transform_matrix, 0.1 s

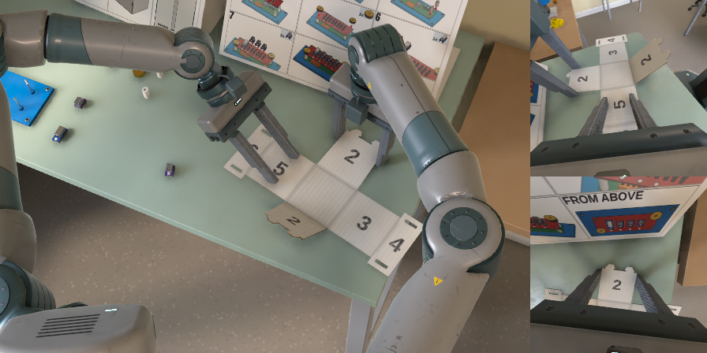R 680 82 13, -8 0 -100, 2 -100 0, 81. L 562 170 19, 0 -67 -74, -100 0 0, 50. Base. Camera 53 -283 1284, 33 32 -89, 62 -79 -5
right matrix: 0.997 0.016 -0.080 0.680 0.016 -1.000 -0.001 0.082 -0.080 -0.001 -0.997 0.013; gripper: 0.081
left matrix: 0.000 -1.000 0.001 0.562 -0.743 0.000 -0.669 0.170 0.669 -0.001 -0.743 0.019; gripper: 0.050
base: 0.000 0.000 0.000

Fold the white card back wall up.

right matrix: 0.977 0.016 -0.211 0.682 0.016 -1.000 0.000 0.082 -0.211 -0.003 -0.978 0.013; gripper: 0.080
left matrix: 0.001 -1.000 0.002 0.562 -0.746 -0.002 -0.666 0.170 0.666 -0.001 -0.746 0.016
